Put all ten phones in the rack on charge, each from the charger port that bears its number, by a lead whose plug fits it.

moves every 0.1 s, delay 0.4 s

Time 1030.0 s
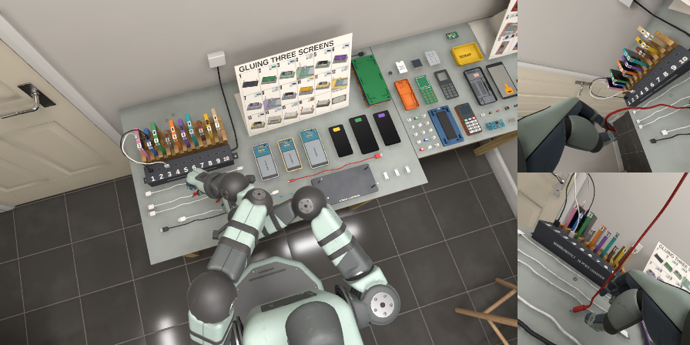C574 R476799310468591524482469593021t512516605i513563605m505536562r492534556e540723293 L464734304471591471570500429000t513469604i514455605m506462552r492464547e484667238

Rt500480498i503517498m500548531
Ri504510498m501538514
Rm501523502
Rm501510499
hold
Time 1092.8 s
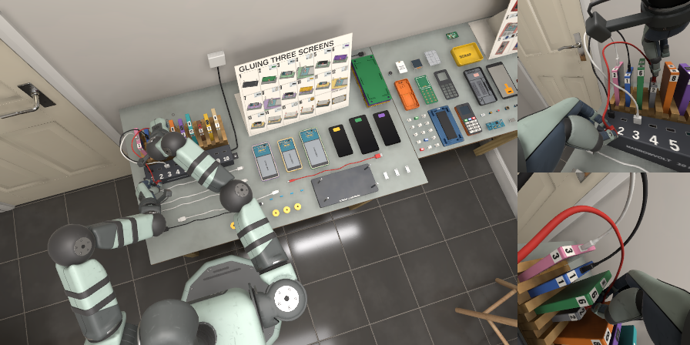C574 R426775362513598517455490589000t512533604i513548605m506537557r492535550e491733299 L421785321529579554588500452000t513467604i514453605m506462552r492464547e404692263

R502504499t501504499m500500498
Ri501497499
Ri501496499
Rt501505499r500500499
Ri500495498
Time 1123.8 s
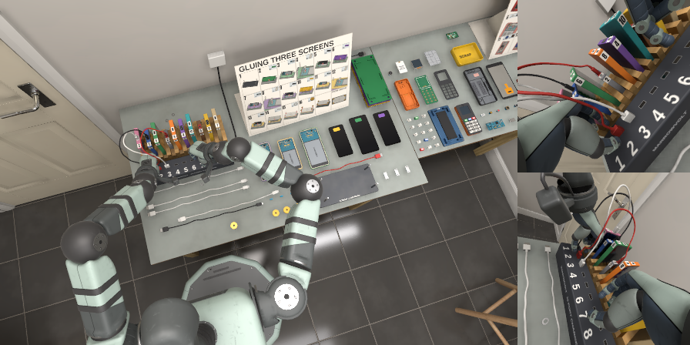C574 R456781340489598486422500562013t512522604i513558605m506537563r492534555e541736305 L418789336495600503524504403012t513478605i513444605m505463562r492466555e411691264

L503490481
L505491478
L507492477500500501500
L507494477
L506495478499500503500
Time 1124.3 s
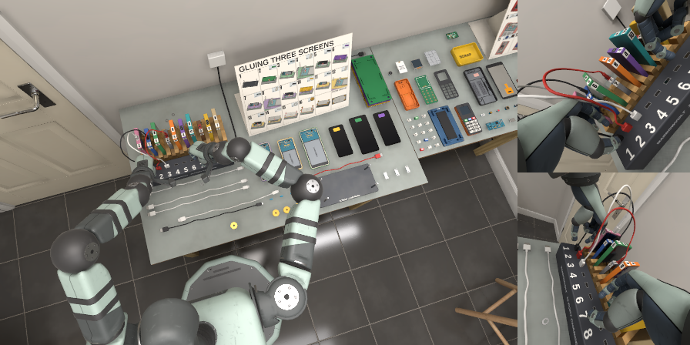C574 R456781340489598486422500562013t512522604i513558605m506537563r492534555e541736305 L418780331495600503524504403012t513478605i513444605m505464562r492466555e410683258

L506495479498499505500
L507495479497499506500
L507495479497499506500
L507495480497499506500
L506496482497499505500
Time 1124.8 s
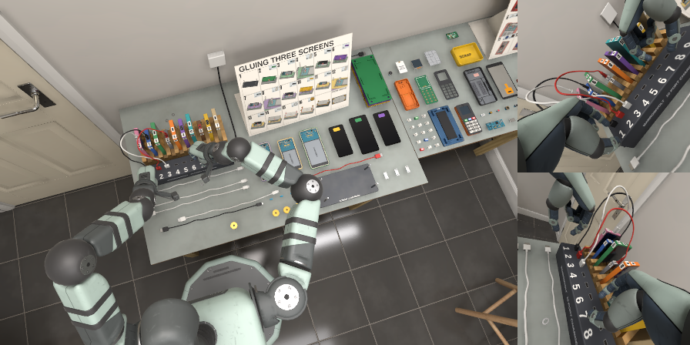C574 R456781340489598486422500562013t512522604i513558605m506537563r492534555e541736305 L421777320491600502525504403012t513478605i513444605m505464562r492466555e414677253

L506497486498499504500
L504498490
L502499494499500501500
hold
hold
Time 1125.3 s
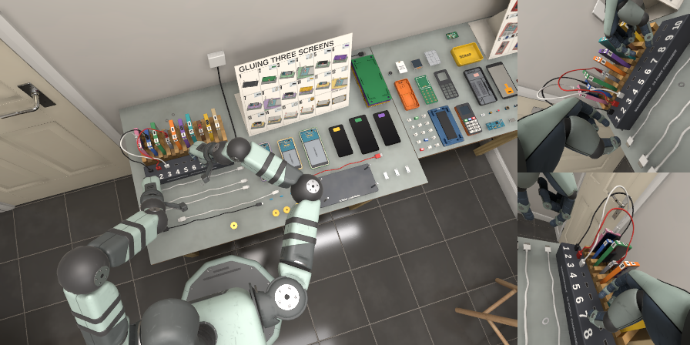C574 R456781340489598486422500562013t512522604i513558605m506537563r492534555e541736305 L424775311482598497526502403012t513478605i513444605m505464562r492466555e422673249

B499499500
B494492500
B486480500
B477467500
B473462500
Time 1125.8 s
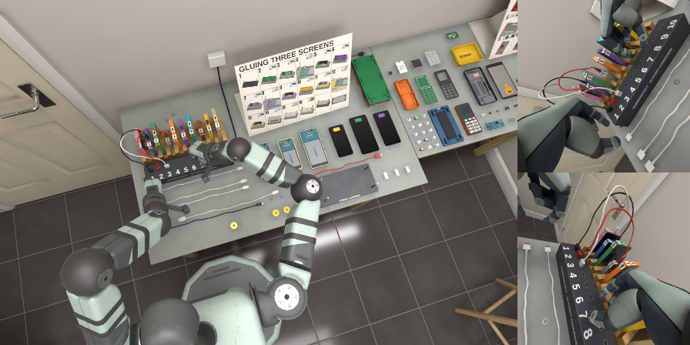C574 R456781340489598486422500562013t512522604i513558605m506537563r492534555e541736305 L425775310481598496526502403012t513478605i513444605m505464562r492466555e423673249

B474463500
B481473500
B491487500
hold
hold
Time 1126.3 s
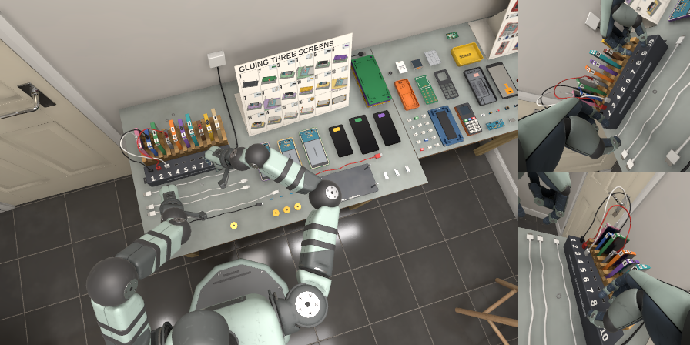C574 R475781333489598487422499562013t512522604i513558605m506537563r492534555e559736299 L444774303480598497526502403012t513478605i513444605m505464562r492466555e441673243

hold
hold
hold
hold
hold
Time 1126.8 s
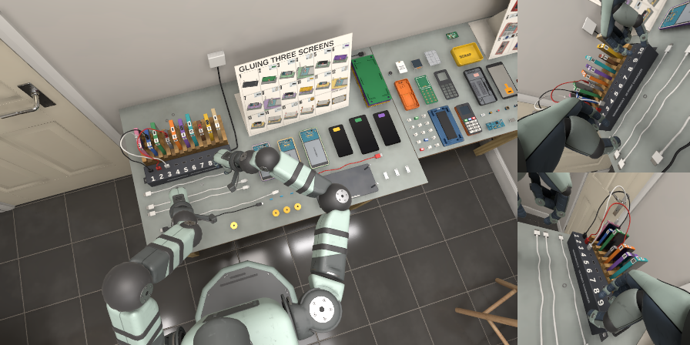C574 R475781333490599486422501562013t512522604i513558605m506537563r492534555e561736298 L444776303481598496526501404012t513478605i513444605m505464562r492466555e444673242

hold
hold
hold
R503499497500502501500 L497502494500500501500
R505500495499504501500 L492506490499500503500
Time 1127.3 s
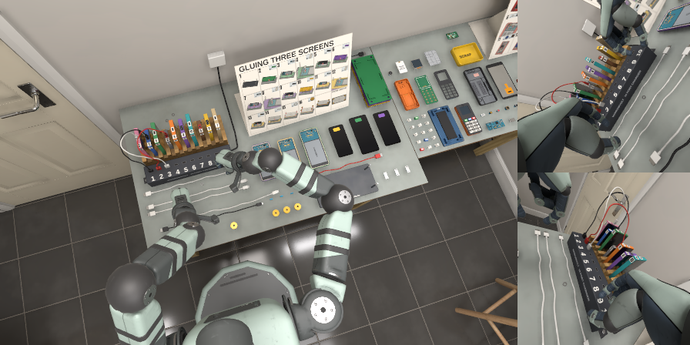C574 R477781333489598486422500562013t512522604i513558605m506537563r492534555e562736297 L446775303481598496526501403012t513478605i513444605m505464562r492466555e444673242

R508501492499506501500 L487510485498499505500
R509501490499508502500 L484513482498499506500
R512501489498510503500 L482517480498499507500
R513501489498511503500 L482520480498500508500
R513502489498511503500 L482522481498499508500e500517518
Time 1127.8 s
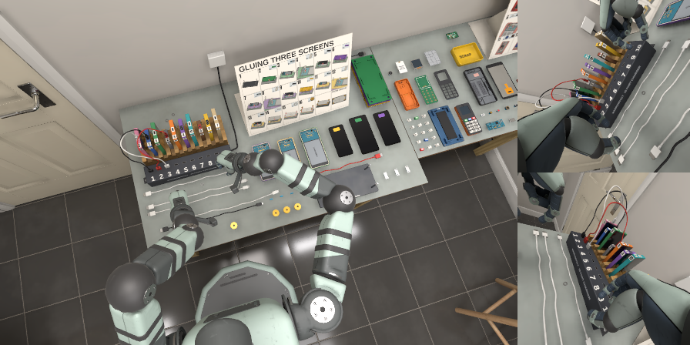C574 R478781332488598486424500565013t512522604i513558605m506537563r492534555e564737297 L444777300478597495526501403012t513478605i513444605m505464562r492466555e444673242

R513502488498511503500 L482523483497499508500e496521521
R513503488497511503500 L484524485497499508500e493526524
R513502488498511503500 L486524487497499509500e494530525
R513502488498511503500 L488525490498499509500e494534525
R513502487498510503500 L490526493498500508500e498535523
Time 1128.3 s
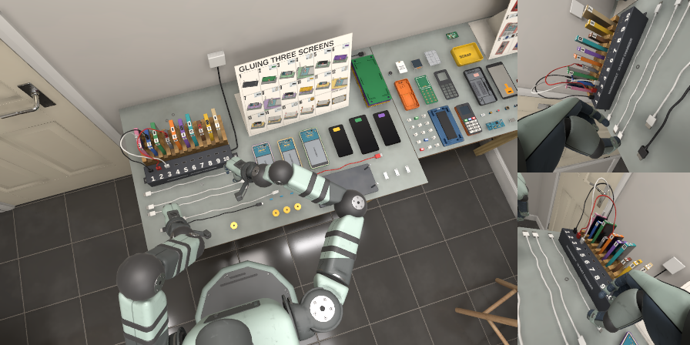C574 R486783326479597486439498579013t512522604i513558605m506537563r492534555e574739293 L434788290465593490528500404012t513478605i513444605m505464562r492466555e446680249

R512501489498510503500 L492525495498500508500e501536520
R511501490498509502500 L494523497498500509500e503536518
R508501492498507502500 L496519498498500508500
R506501494499505501500 L497515498498500506500
R503500496 L498508499
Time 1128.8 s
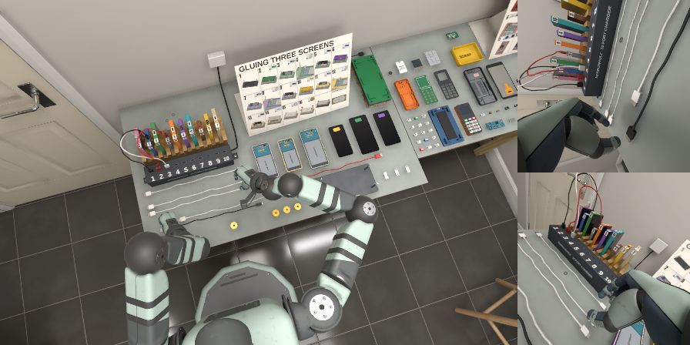C574 R492784321472595487454499589013t512522604i513558605m506537563r492534555e580741290 L428800286452587486528500404012t513478605i513444605m505464562r492466555e444693259

R501500498500501500500
hold
hold
hold
L501501498
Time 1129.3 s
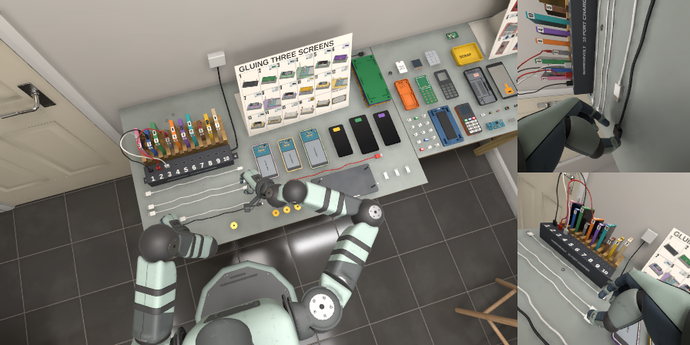C574 R495784318468594488462500593013t512522604i513558605m506537563r492534555e584741288 L426807285444581483528500404012t513478605i513444605m505464562r492466555e448705265

L501502498
L501503499
L500503500
L500503499
L500503499
L500503499
